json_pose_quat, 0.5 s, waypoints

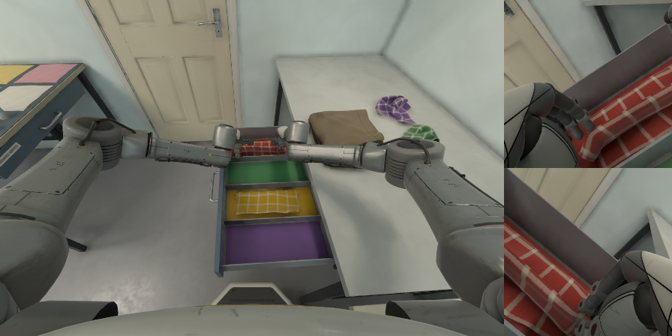R 778 -134 722, 9 0 -100, 98 15 8, 0, tips 17 43 134, 25 56 136, 6 54 137, -12 51 131. L 730 57 748, 7 -9 -99, -100 -2 -7, 60, tips 13 -14 133, 26 -90 135, 6 -90 135, -11 -90 131. Base. Head 0 52. Camera 133 -1 1375, 62 0 -79, 0 -100 0
{"right": {"position": [0.778, -0.134, 0.722], "rotation": [0.031, 0.651, 0.758, 0.030], "gripper": 0.000, "thumb": [0.017, 0.043, 0.134], "index": [0.025, 0.056, 0.136], "middle": [0.006, 0.054, 0.137], "ring": [-0.012, 0.051, 0.131]}, "left": {"position": [0.730, 0.057, 0.748], "rotation": [0.007, 0.710, -0.702, 0.059], "gripper": 0.060, "thumb": [0.013, -0.014, 0.133], "index": [0.026, -0.090, 0.135], "middle": [0.006, -0.090, 0.135], "ring": [-0.011, -0.090, 0.131]}, "base": [0.000, 0.000, 0.000], "head": [-0.002, 0.900]}

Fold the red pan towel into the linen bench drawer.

{"right": {"position": [0.777, -0.135, 0.721], "rotation": [0.031, 0.651, 0.758, 0.028], "thumb": [0.019, 0.065, 0.126], "index": [0.022, 0.041, 0.130], "middle": [0.006, 0.044, 0.132], "ring": [-0.012, 0.052, 0.131]}, "left": {"position": [0.745, 0.058, 0.743], "rotation": [0.002, 0.708, -0.704, 0.058], "gripper": 0.045, "thumb": [0.013, -0.020, 0.134], "index": [0.025, -0.080, 0.135], "middle": [0.006, -0.080, 0.135], "ring": [-0.011, -0.081, 0.131]}, "base": [0.000, 0.000, 0.001]}
